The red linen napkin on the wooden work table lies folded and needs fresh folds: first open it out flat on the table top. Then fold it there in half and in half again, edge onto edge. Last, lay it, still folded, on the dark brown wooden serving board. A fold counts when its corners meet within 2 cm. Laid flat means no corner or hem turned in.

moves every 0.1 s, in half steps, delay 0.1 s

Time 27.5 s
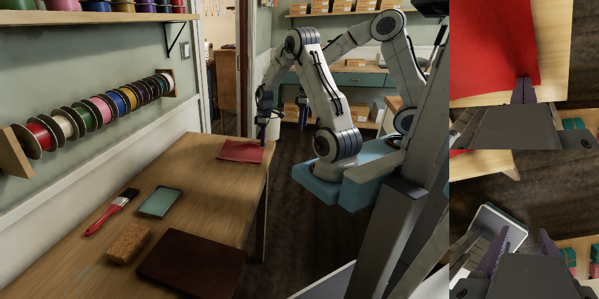C529 R587616506500600500557500582050e634511469 L540635501498600496535504594000e561520455

hold
hold
L499492499503500497517
L499478507507500496530
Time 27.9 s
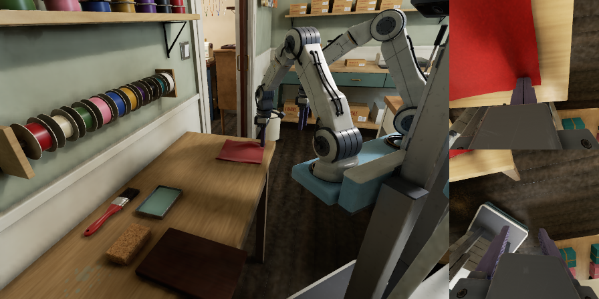C529 R587616506500600500557500582050e635511469 L540635501498600496535504594000e561520454

L498470525508500497500
L499470541504492499500
L501482534501456499500
L500492517500414500500
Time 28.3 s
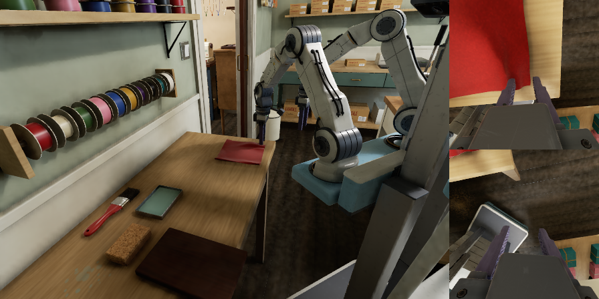C529 R587616506500600500557500582050e635511469 L540631504500600500534500594030e561519453

L500498503500386500500
L499500501500376500500
L499500501500374500500
L500500500500372500500
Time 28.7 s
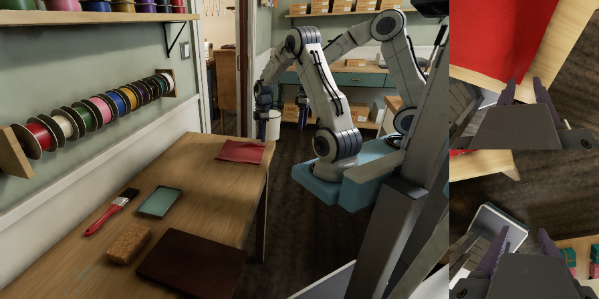C529 R587616506500600500557500582050e635511469 L540630506500600500466500594030e561520454

L500500500500372500500
L500500500500380500500
L500500500500416500500
L500500500500456500500
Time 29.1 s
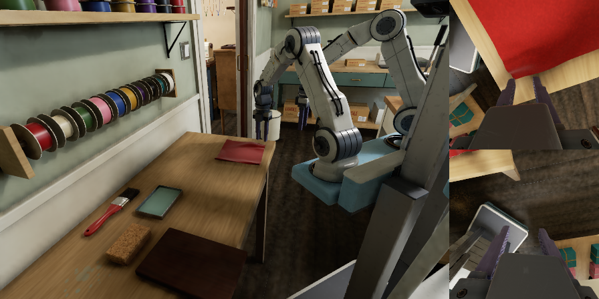C529 R587616506500600500557500582050e635511469 L540630506500600500411500545030e561520454

hold
hold
hold
L496512493
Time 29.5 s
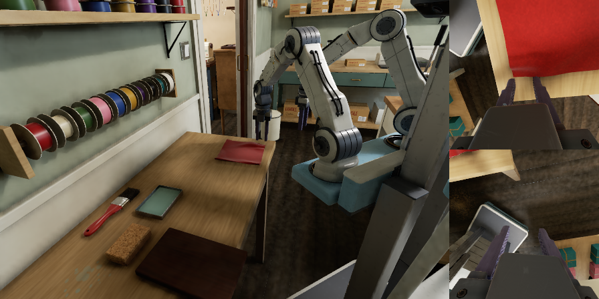C529 R587616506500600500557500582050e635511469 L540630506500600500406500534030e561520454

L493526487
L493534487
L496532493501502501495
L499522499
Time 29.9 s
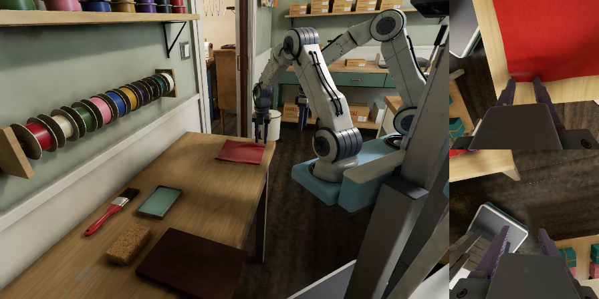C529 R587616506500600500557500582050e635511469 L539634505500600500406500535030e560521455

L497510500500500500493
L497508500
L497506500499500499491
L494506500500500500491
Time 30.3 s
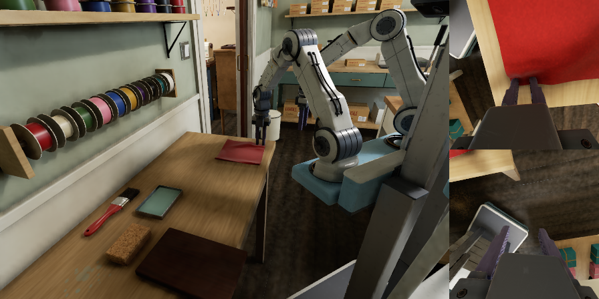C529 R587616506500600500557500582050e634510469 L538635505500600500406500535019e559521455

L494506500500500500496
L494506500
L494506500499500499495
hold
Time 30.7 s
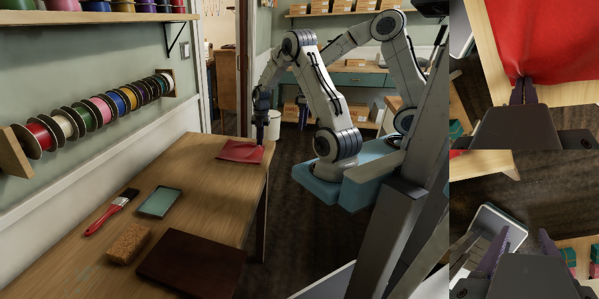C529 R587616506500600500557500582050e634511469 L537636505499600501406499535003e559522456

L496506501
L497506500
hold
hold
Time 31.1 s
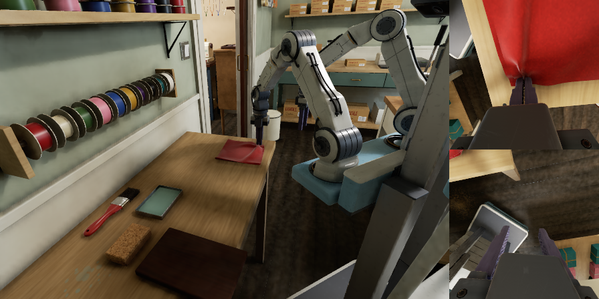C529 R587616506500600500557500582050e634511469 L537636505500600500406500535002e558522456

hold
L496484487500512500500
L491462475500524500500
L488442466500532500500
L490438468500530500500
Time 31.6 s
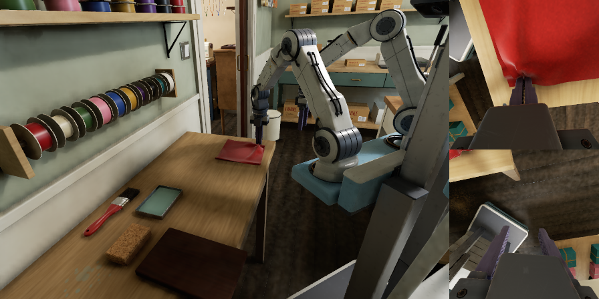C529 R587616506500600500557500582050e634511469 L536632503500600501410500543002e559518451

L493456476499522499500
hold
hold
hold
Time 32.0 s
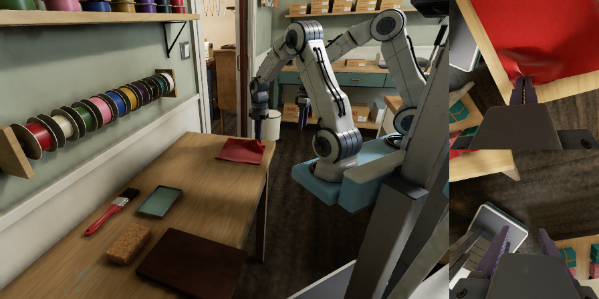C529 R587616506500600500557500582050e635511469 L534625499500600500416500554002e560516447

hold
R490500502500484500500 L494484483500512500500
R483500503500468500495 L488466466500524500500
R476500505500458500500 L481450445501534501500
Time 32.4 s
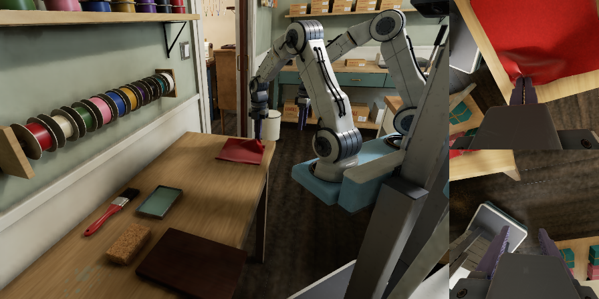C529 R585616507500600500550500587045e634511470 L534622497500600500419500559002e560514445

R476500505500456500500 L479446432499538501500
R476498505501456501500 L479450427499540501500
R475498503501454501500 L479456424497540500500
R473500505500454500500 L477462420500542500500
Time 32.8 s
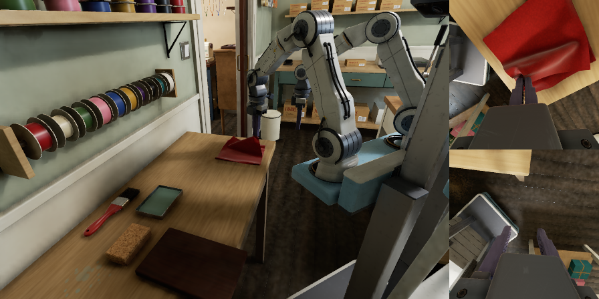C529 R581616507500600500524500597045e631512470 L530613484500600500435499576002e563508433

R472502503500456500495 L477466414500542500500
R469502503500456500500 L479474413500542500500
R468502502500456500500 L479482413497542500500
R465504502500456500500 L479492413497542500500
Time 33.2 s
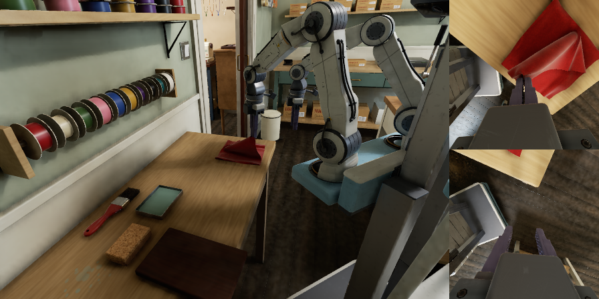C529 R576616508500600500500500600040e628514472 L526609471500600501454499589002e565505425

R460506501500456500500 L479498413497542500500
R456508499500456500500 L482506415499542501500
R455510498500456500495 L482512421499542501500
R455510498501456501500 L482518424500540500500
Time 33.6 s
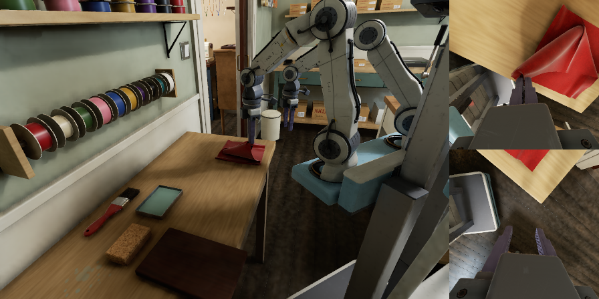C529 R569617508501600500473500596040e624517473 L522609456500600500479500598002e568503417

R455510498500456503500 L482522427500536500500
R455510498499456501500 L486526431500534500500
R455510498500456500500 L489526439499530501500
R455510498500456500500 L492518459499522501500
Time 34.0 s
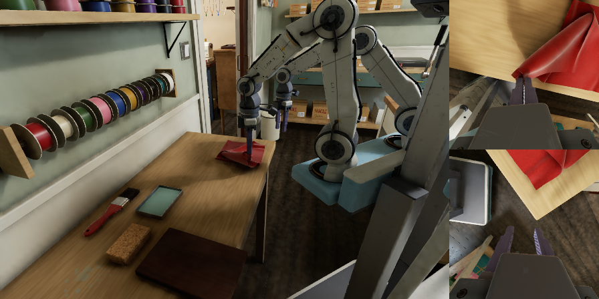C529 R561619508500600500448500585035e618521474 L519613443500600501501499600002e568503414

R453512497500454500495
R452514495500454500500
R452518495501456501500
R452522492501456501500
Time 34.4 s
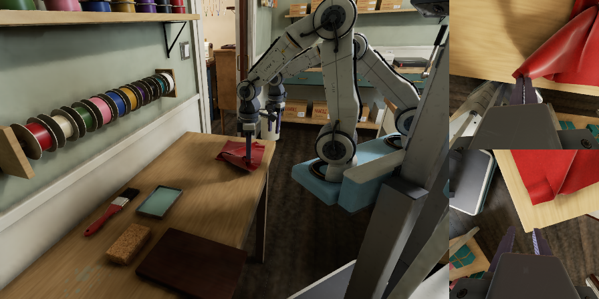C529 R553621507501600500426500567030e612527475 L518614439500600500508500600002e568503413

R450526491499456501500
R450528491499456501500
R452528492500458500500
R460524492500468500500
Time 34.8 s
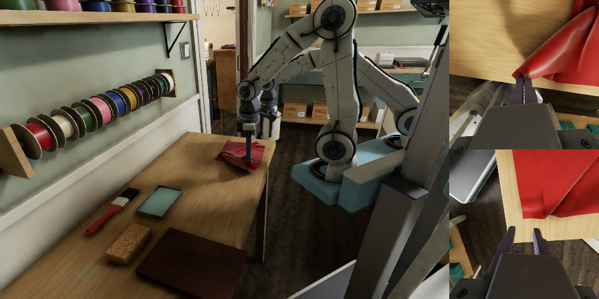C529 R544626506500600500411500545030e606533476 L518614439500600500508500600002e568503413

R472516495501482501500
R486508497
hold
hold
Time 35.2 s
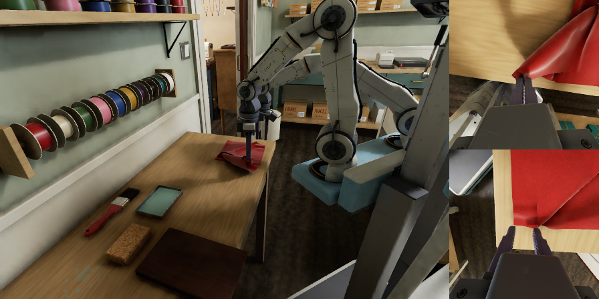C529 R539628505500600500406500535030e602539476 L518614439500600500508500600002e568503413

hold
R503518494
R506536491
R506546491
R503540497500500500495
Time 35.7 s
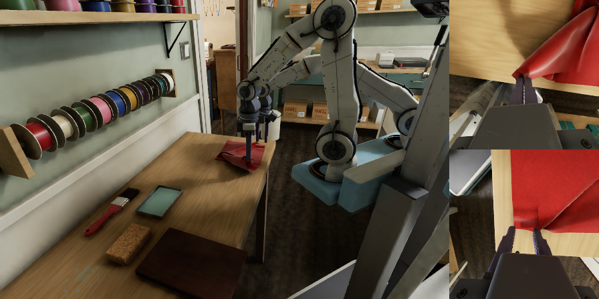C529 R540632504500600500406500535030e601539476 L518614439500600500508500600002e568503413

R499524499
R497512500500500500491
R497506500499500499500
R497506500499500499490
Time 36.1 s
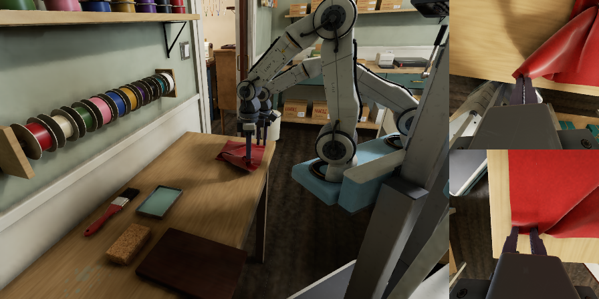C529 R539636504499600500406499535019e600541476 L518614439500600500508500600002e568503413

R496506501499500499490
R496506501499500499497
R496506501
R499506501501500499506
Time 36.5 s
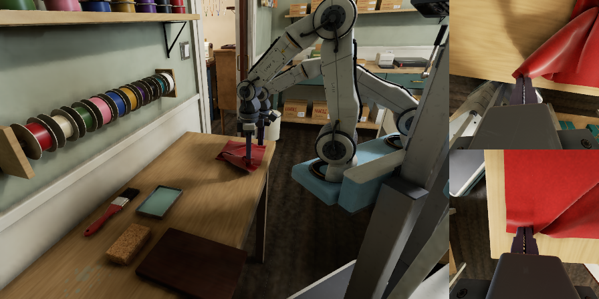C529 R538636504499600500406500535001e599542476 L518614439500600500508500600002e568503413

R499506501
hold
hold
R500506500499500499495
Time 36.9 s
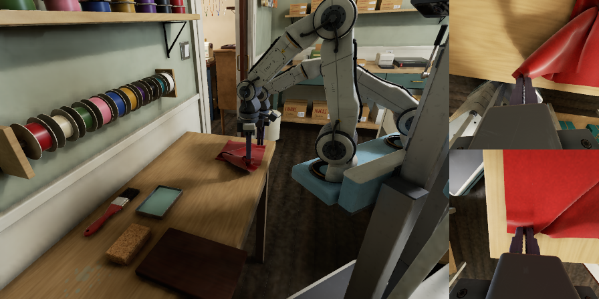C529 R538636505500600501406499535004e599542476 L518614439500600500508500600002e568503413

hold
R500506500
hold
hold
R500506500
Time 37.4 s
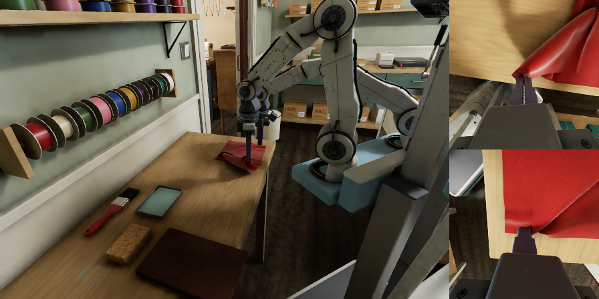C529 R538636505500600500406500535000e599543476 L518614439500600500508500600002e568503413

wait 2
R506494500500504500514
R510486498501508501523
R518484498501508504500
R523492497
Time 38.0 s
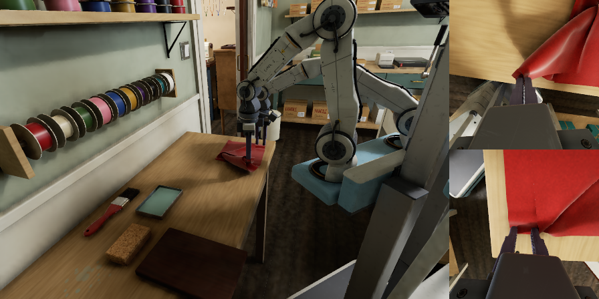C529 R539635504499600500407499537023e600541476 L518614439500600500508500600002e568503413

R518508498
R510522498501500501500
R504520499
hold
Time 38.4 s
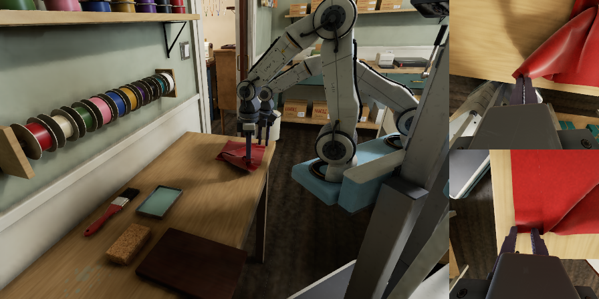C529 R542636504497600501408497538023e602538476 L518614439500600500508500600002e568503413

hold
R503508500499500499493
R500508500
hold
